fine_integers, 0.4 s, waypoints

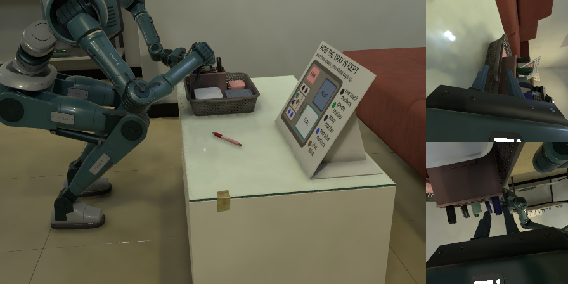R 412 34 545, -10 92 -39, -99 -11 -2, 28. L 434 192 477, 81 -51 -30, 0 -51 86, 38. Base. Camera 328 -1795 988, 7 92 -38, 100 -9 -4
41157,3426,54509,-15950,14129,10456,2763,43370,19239,47727,19253,5546,9803,3752,0,0,0

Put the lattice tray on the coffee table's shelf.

42058,-8358,55405,-11235,16572,11441,3763,43370,19257,47728,19259,5548,9796,3752,-4,-9,2
